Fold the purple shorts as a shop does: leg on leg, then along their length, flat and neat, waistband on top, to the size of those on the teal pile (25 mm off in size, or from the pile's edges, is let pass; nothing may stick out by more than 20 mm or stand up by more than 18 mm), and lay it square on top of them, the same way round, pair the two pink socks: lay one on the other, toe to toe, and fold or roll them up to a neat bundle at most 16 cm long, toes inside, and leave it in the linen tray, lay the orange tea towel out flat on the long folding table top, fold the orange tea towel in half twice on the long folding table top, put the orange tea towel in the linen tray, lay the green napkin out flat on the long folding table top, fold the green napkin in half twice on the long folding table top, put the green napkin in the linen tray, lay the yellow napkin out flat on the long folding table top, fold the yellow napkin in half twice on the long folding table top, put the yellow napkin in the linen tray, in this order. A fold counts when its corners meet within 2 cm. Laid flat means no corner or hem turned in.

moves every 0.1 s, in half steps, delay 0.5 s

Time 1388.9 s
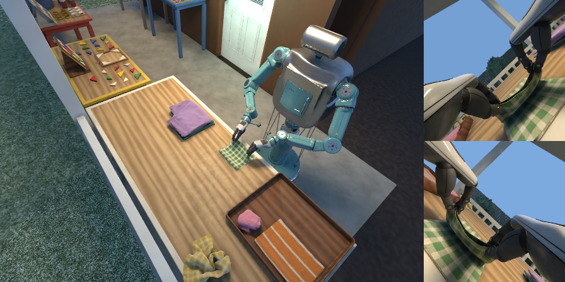C550 R549778482462579452452439437000t515536626i522550625m503549626e583750594 L569779456443579478574561529000t516460625i520448626m504451626e681743448

hold
hold
R504506505 L505506504
R509512512 L511510506
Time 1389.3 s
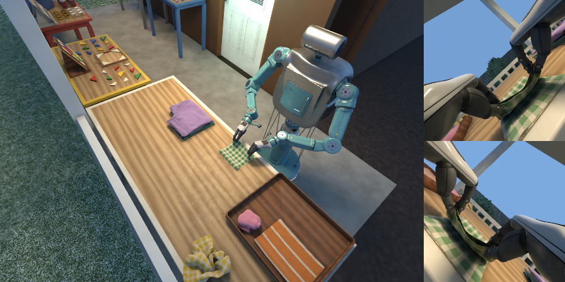C550 R550780483462579452452438438000t515536626i522550625m503549626e585751594 L569780457443579478574561529000t516460625i520448626m504451626e682744449

R512514514 L514514508
R512514514 L514514508
R512516514 L513516510
R510516513 L511516508
R507510508 L508510506
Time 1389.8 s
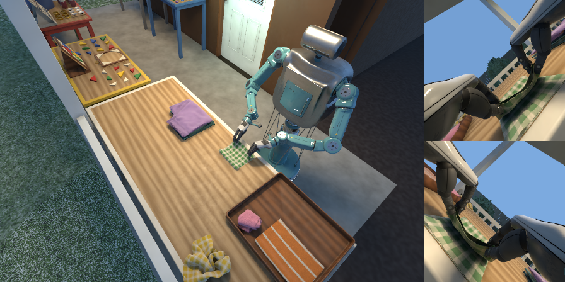C550 R551781484462579452452439438000t515536626i522550625m503549626e586752595 L570781458443579478574561529000t516460625i520448626m504451626e683745449

hold
hold
hold
hold
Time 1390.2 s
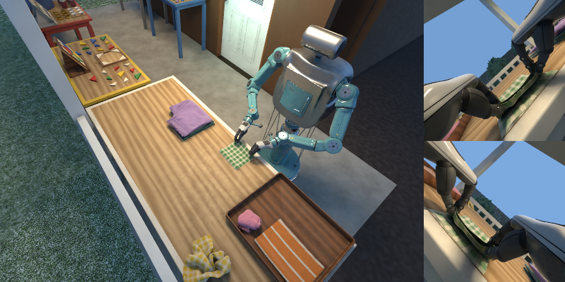C550 R553784487462579452452439438000t515536626i522550625m503549626e589753598 L573784460443579478574561529000t516460625i520448626m504451626e685746451

R501500498500498500500
L502500501
R502502501 L502502501
L502502501500498503500
hold
L500500500500500500500
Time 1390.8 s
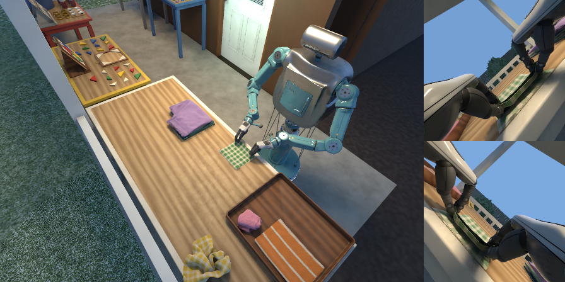C550 R554784487462579451452438437000t515536626i522550625m503549626e589753598 L574785460443579478574561529000t516460625i520448626m504451626e686746451

L500500500
hold
hold
R500498500 L500498500
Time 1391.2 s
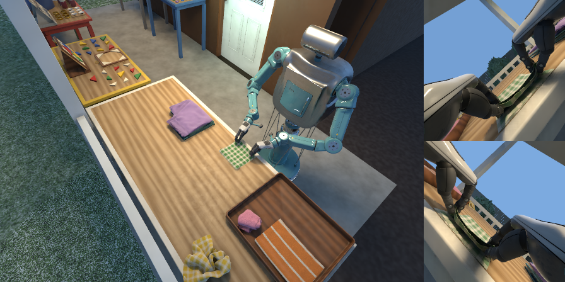C550 R554785487462579451452438437000t515536626i522550625m503549626e589753598 L574785460442579478573562529000t516460625i520448626m504451626e686747452

R500496500t501516494i498492496m501496497 L500494500t501485494i501509496m500502497
R500494500t500504497i499503499m501506498 L500492500t500498498i501497499m500493499
R499494502t500494499i500513500m501514499 L501494498t499509499i501488500m500486500
R497494500t500491500i500516501m501514500 L501494498t499512500i500487500m500485501
R498494499t500490500i500513500m500511500 L500494500t499512500i500490500
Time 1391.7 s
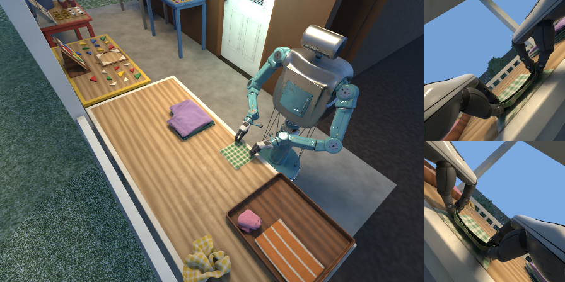C550 R554785487462579451452439437000t515536626i522550625m503549626e589753598 L574785460443579478573561529000t516460625i520448626m504451626e686747451

Rt500495500i500505500m500505500 Lt500506500i500496500
Rt500499500m500501500 Lt500502500
Li500501500
hold
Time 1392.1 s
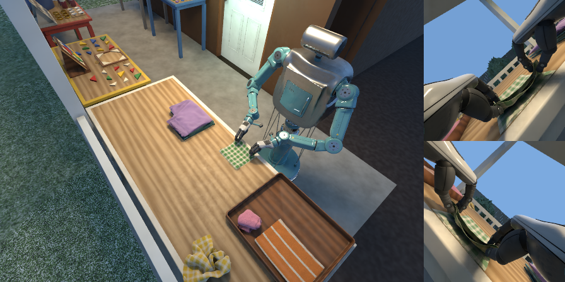C550 R554783487462579451452439437013t515533624i521561625m504561625e588753599 L574783460443579478573562529013t515466624i521438626m504439625e686746451

hold
R500500510 L510500497
R503500520 L518500496e514494488
R507498530 L528500496
R512498537e499494537 L534498498
R514496538 L540498500
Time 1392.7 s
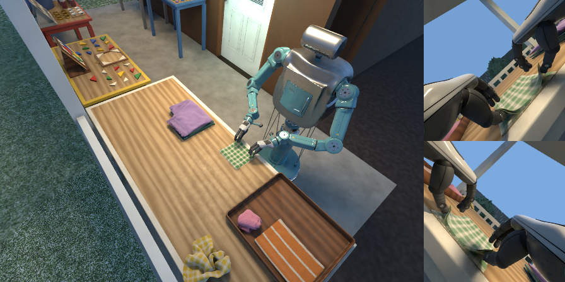C550 R554783487462579451452439437023t515528625i521566625m504565625e588752599 L574783460443579478573562529023t515472625i521435626m504434625e686746451

R516494535 L538496503
R514494528 L529496504
R508496519 L521496506
R504498508 L512498504
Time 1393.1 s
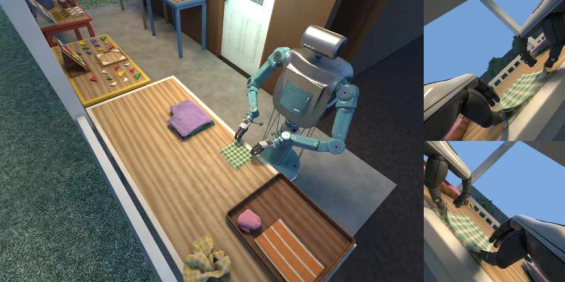C550 R555783493463579451452439437022t515528625i521566625m504565625e588752604 L579783459443579478573562529023t515472625i521435626m504434625e691745448

hold
R502500501
hold
hold
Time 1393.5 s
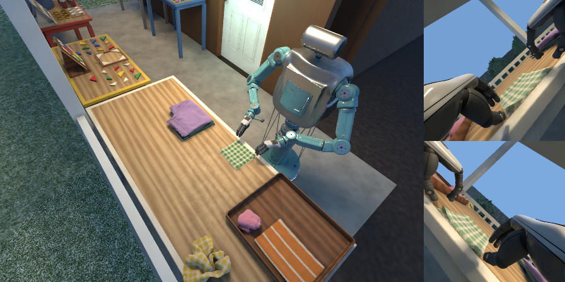C550 R558782499462579451452438437022t515528625i521566625m504565625e589751610 L586782460443579478573562529023t515472625i521435626m504434625e696744447

R497488490505500496500 L490488500502502494500
R493476480512498491500 L477474500505502486500
R484470468518496486500 L464468498508504479500
R479474459523494482500 L455474496510506473500
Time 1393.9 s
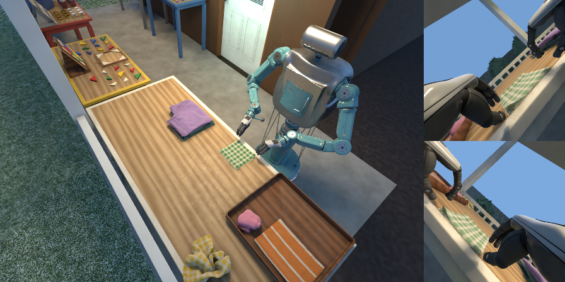C550 R558781499462579451452438437022t515528625i521566625m504565625e590751611 L586782461443579478573562529023t515472625i521435626m504434625e697744447

R475484451527492480500 L448482493511508468500e422456467
R470494447528490479500 L441492488511510466500
R465500446530490480500 L438498483511510466500
R464500448529490482500 L437500480511510468500
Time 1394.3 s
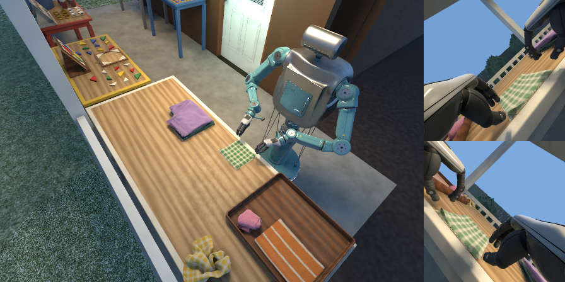C550 R557778496467584457450446433022t515528625i521566625m504565625e583748606 L582778461449584481579554530023t515472625i521435626m504434625e691742444

R464504448529492482500 L440504480511508468500
R465512451529492482500e471450416 L444512478510508467500
R472522461526494482500 L456522482508508469500
R479530474521494486500 L468530486508506473500
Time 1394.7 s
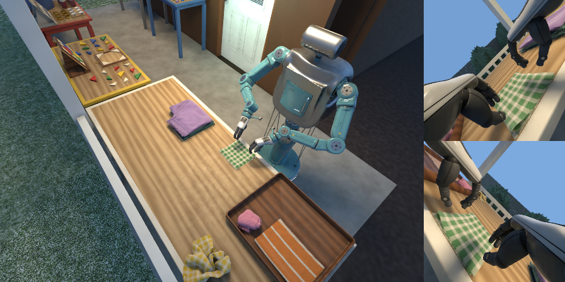C550 R551777486482595474448468421022t515528625i521566625m504565625e570740591 L571776459470595490591532528023t515472625i521435626m504434625e674733439

R491534486513496492500 L485532494
R496530495 L497528498
R501518498 L503518500500500500500
hold
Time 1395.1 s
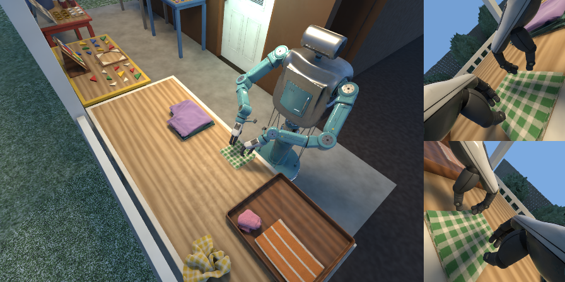C550 R544779477495600493450492414022t515528625i521566625m504565625e564730574 L560779454492600498597508523023t515472625i521435626m504434625e658724440

L500500500
hold
hold
hold
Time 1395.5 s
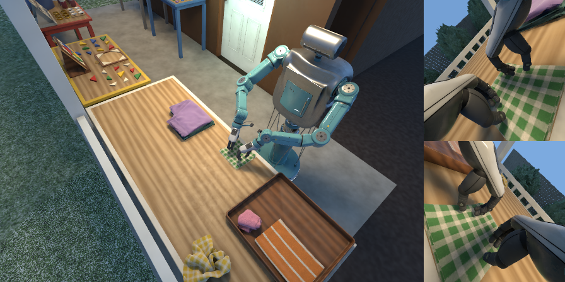C550 R543785475499600499452499412022t515528625i521566625m504565625e565730569 L559785454498600500598502522023t515472625i521435626m504434625e654724443

R500502500 L500502500
hold
R500502500 L500504500
R500502500
R500504500 L500504500
hold
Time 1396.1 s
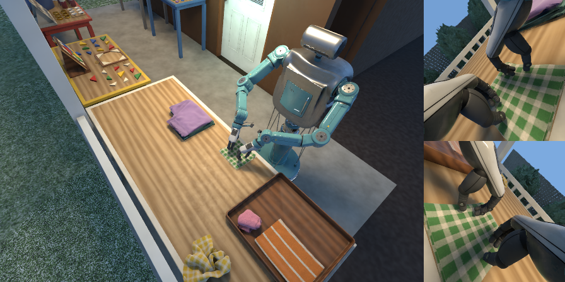C550 R543785475499600499452498412022t515528625i521566625m504565625e565730569 L559785454498600500598502522023t515472625i521435626m504434625e654724443

hold
hold
hold
R500502500 L500502500
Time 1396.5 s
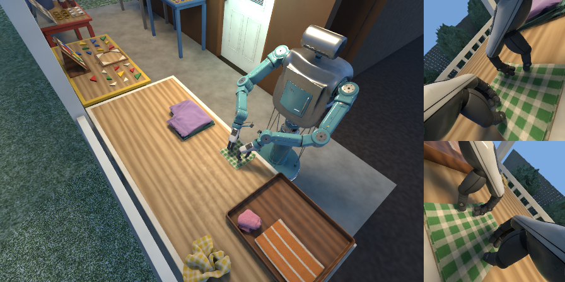C550 R543786475499600499452498412022t515528625i521566625m504565625e565730569 L559785454498600500598502522023t515472625i521435626m504434625e654724444

hold
R500504500 L500504500
hold
R500504500 L500504500
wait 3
